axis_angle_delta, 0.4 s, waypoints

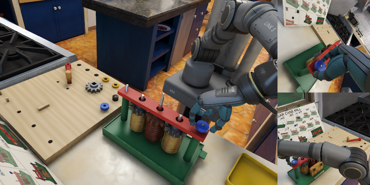R 501 205 166, -1 0 -100, 34 -94 0, 20, tips 13 16 105, 13 62 106, 5 37 62. Base. Camera 846 267 471, -63 -48 -61, -67 74 11

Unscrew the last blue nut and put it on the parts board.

position: 0.0 0.0 0.0; rotation: 0.06 -0.02 1.00 0.5; gripper: 0.0; thumb: 0.0 1.4 -0.3; index: 0.0 -1.5 -0.3; middle: 0.0 0.0 -0.3
base: 0.0 0.0 0.0
